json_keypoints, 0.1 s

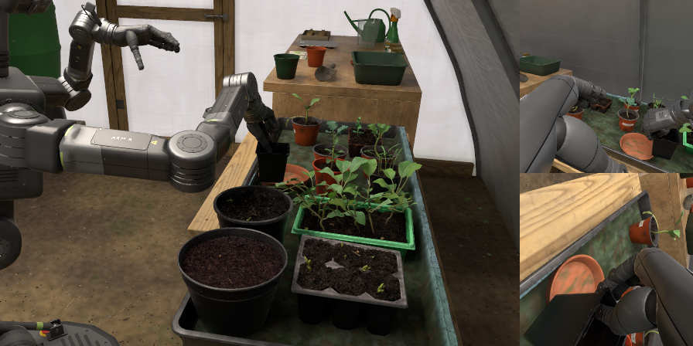R 660 -205 123, 35 -33 -88, 52 85 -10, 0, tips 16 38 124, 24 52 125, 6 50 125, -11 42 56, -22 42 51. L 470 60 347, 27 -75 -60, -91 -1 -41, 96, tips 15 12 123, 21 -106 124, 4 -106 125, -13 -107 122, -28 -104 102. Camera -77 -1222 617, 52 75 -41, 83 -56 2
{"right": {"points": [617.6, -165.6, 228.7, 654.6, -213.1, 124.4, 665.0, -196.2, 122.3], "thumb": [15.6, 38.5, 124.1], "index": [23.8, 51.8, 125.3], "middle": [6.0, 50.3, 125.2], "ring": [-10.5, 42.5, 55.8], "little": [-22.1, 42.1, 50.6]}, "left": {"points": [437.1, 150.5, 418.9, 417.1, 59.8, 323.3, 523.0, 60.8, 370.5], "thumb": [15.0, 11.9, 123.1], "index": [21.1, -105.6, 124.2], "middle": [4.0, -106.2, 125.3], "ring": [-12.6, -106.9, 121.5], "little": [-28.2, -104.4, 102.2]}}

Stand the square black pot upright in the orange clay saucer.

{"right": {"points": [644.1, -148.2, 223.9, 684.2, -193.5, 119.8, 693.9, -175.5, 117.7], "thumb": [17.2, 54.0, 118.2], "index": [21.7, 43.9, 122.1], "middle": [5.4, 43.3, 121.3], "ring": [-10.8, 42.7, 55.6], "little": [-21.3, 41.2, 51.1]}, "left": {"points": [437.2, 150.6, 418.8, 417.2, 59.9, 323.2, 523.1, 60.9, 370.5]}}
